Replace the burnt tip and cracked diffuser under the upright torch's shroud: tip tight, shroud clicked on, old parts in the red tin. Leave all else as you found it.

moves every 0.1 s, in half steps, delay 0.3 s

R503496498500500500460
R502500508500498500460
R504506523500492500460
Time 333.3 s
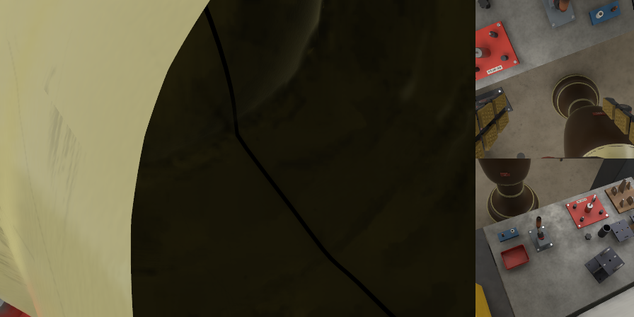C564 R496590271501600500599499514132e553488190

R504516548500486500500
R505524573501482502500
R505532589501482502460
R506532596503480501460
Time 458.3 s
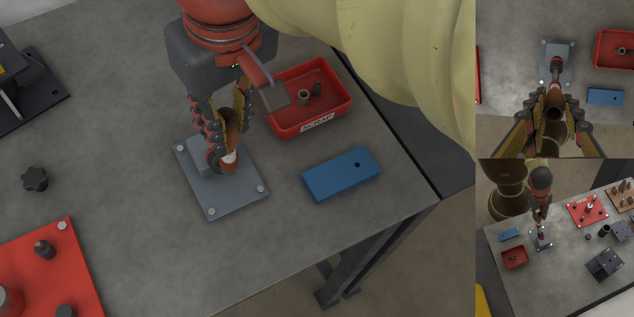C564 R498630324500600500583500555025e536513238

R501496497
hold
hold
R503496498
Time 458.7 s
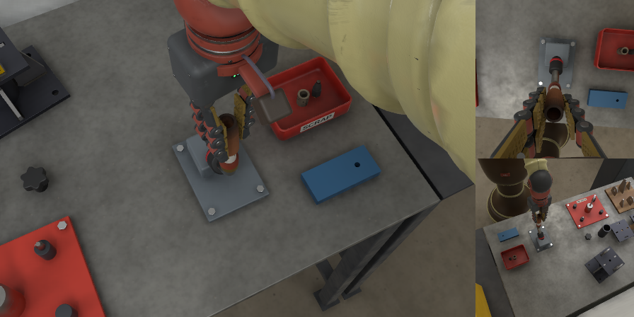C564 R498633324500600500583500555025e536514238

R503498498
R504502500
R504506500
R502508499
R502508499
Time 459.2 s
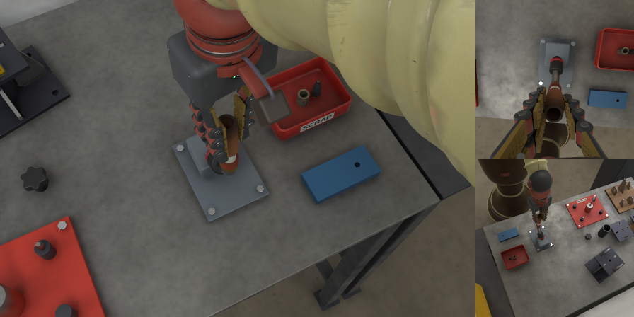C564 R498633324500600500583500555025e536514238

R502508496
R503506498
R503506498
R502506499
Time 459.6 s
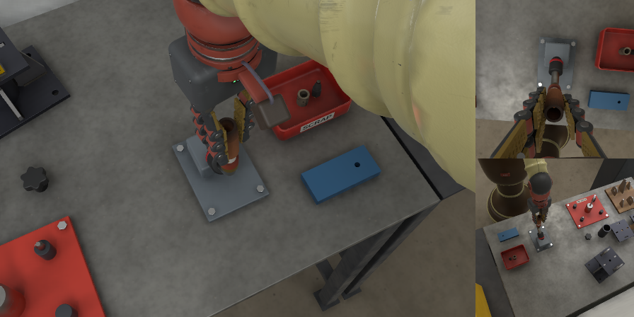C564 R498636324500600500583500555025e535515239

R501508497
R501508497
R503506498
R503506498
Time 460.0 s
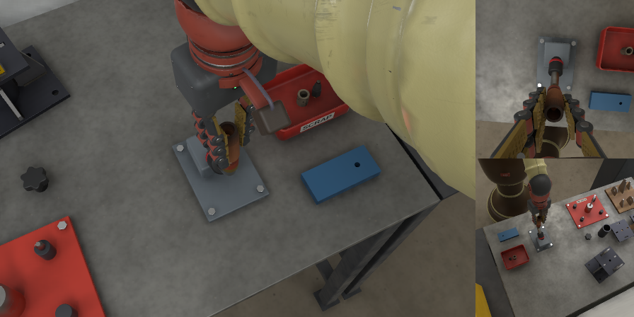C564 R498638324500600500583500555025e535516240

R503506498
R503512498
R503516498
R502496499
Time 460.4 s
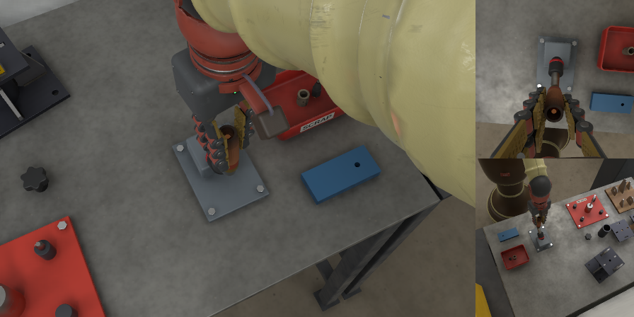C564 R498640324500600500583501555025e535517241

hold
hold
hold
hold
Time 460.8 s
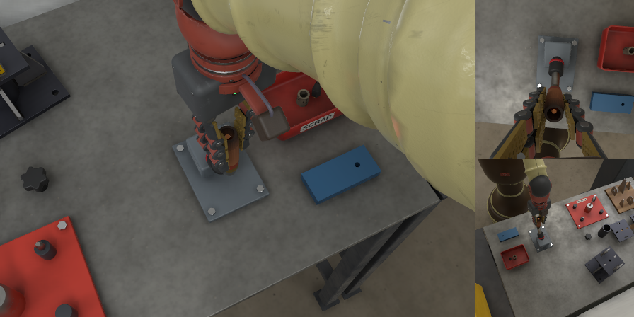C564 R498640324500600499583501555025e535517241

hold
R502494499
R502492499
hold
hold
R502492499500500500535
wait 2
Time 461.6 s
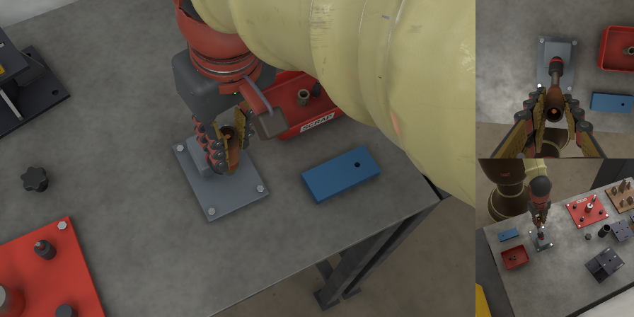C564 R498640324500600499583500555025e535517241

hold
hold
R505498497
hold
hold
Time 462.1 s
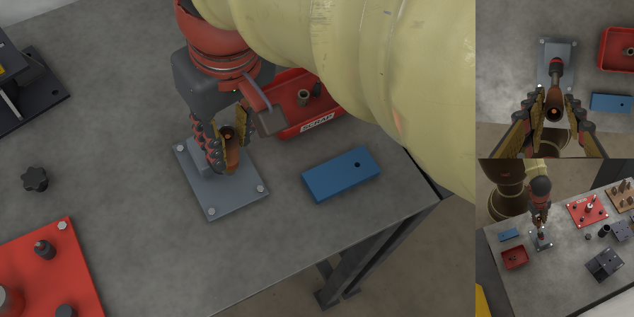C564 R498639324500600500583500555033e535516241

hold
hold
R502486496
R501466497
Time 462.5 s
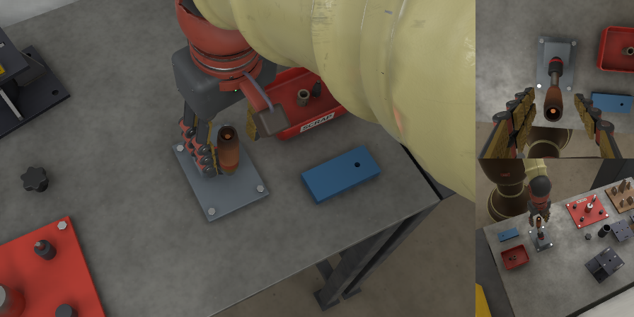C564 R498639324500600499583500555060e535517241

R501438497
R502412496
R509402483
R519410464
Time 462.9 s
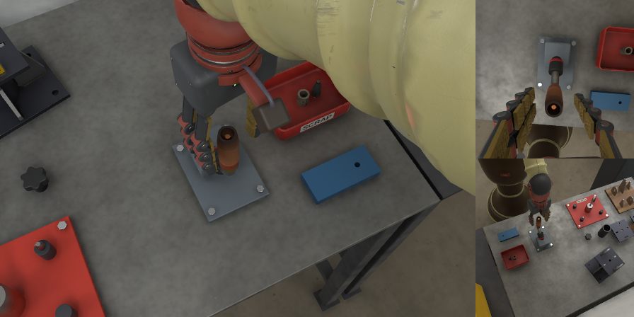C564 R498635324500600499583500555060e535516240

R528436443
R532460434
R527478439
R521488456
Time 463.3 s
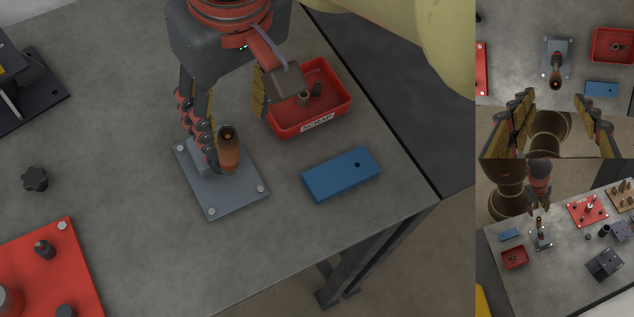C564 R500618319500600500583500555060e539508232

R511494475
hold
R502498496
R503496498
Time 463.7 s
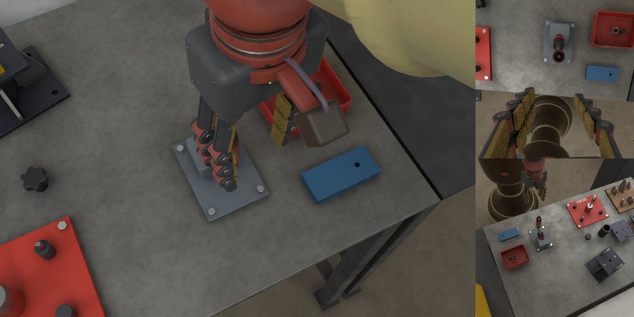C564 R505613308500600500583500555060e543501221

hold
hold
hold
hold
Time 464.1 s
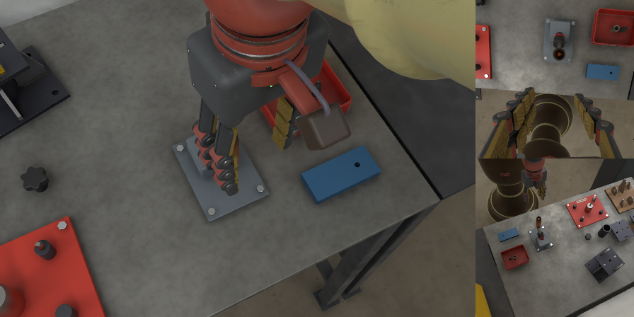C564 R505614308500600499583500555060e544501220

hold
hold
hold
hold
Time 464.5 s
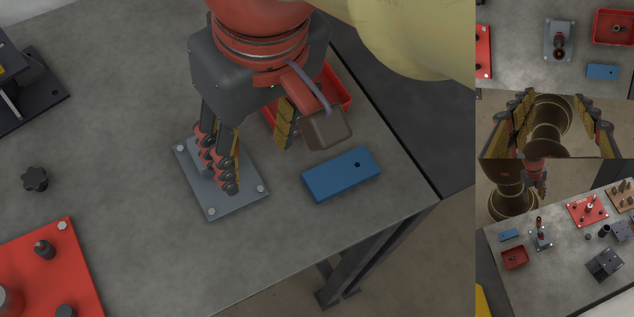C564 R505614308500600499583500555060e544501220

hold
hold
hold
hold
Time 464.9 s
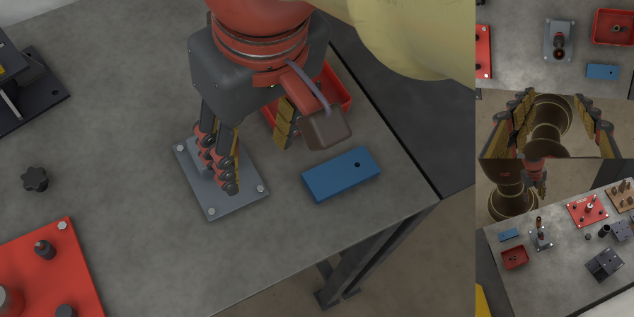C564 R505614308500600499583500555060e544501220

done
